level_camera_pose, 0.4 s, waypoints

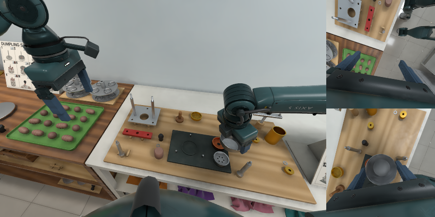R 246 397 271, 33 94 11, 34 -1 -94, 82. L -235 236 286, 0 100 1, -8 1 -100, 110. Base. Camera 538, 0 68 73, 100 0 0
R561599318533594511534499406082 L441559321500600501492501400110 B500500500

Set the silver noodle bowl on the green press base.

R539606324523594526577499436072
